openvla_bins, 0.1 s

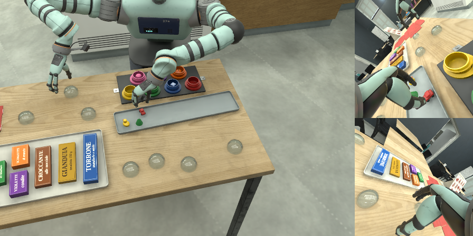R -429 -130 1267, -3 65 76, -44 67 -60, 71, tips 13 -3 105, 18 81 106, 4 81 105. L -137 -58 1310, -3 65 76, 87 -35 34, 20, tips 13 -17 105, 13 -62 105, 5 -36 62. Base. Camera 1822, 3 -65 -76

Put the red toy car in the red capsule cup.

128 128 128 128 128 128 226 128 128 128 128 128 128 128 128 128 128 132 133 128 128 128 62 128 128 128 128 128 128 128 128 128 128 128 128
